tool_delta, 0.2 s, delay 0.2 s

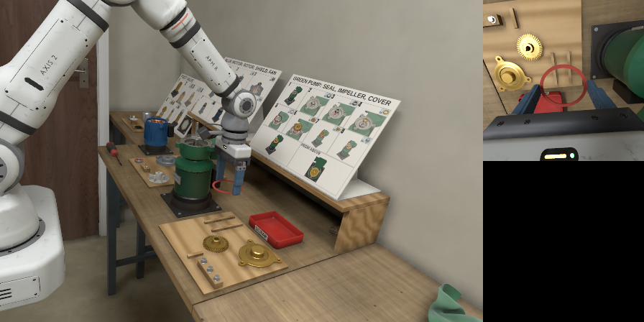R 14 376 829, 0 100 -1, -53 0 85, 82. Camera 1292, 5 35 94, 99 -14 0

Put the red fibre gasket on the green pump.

R506528387500500500494
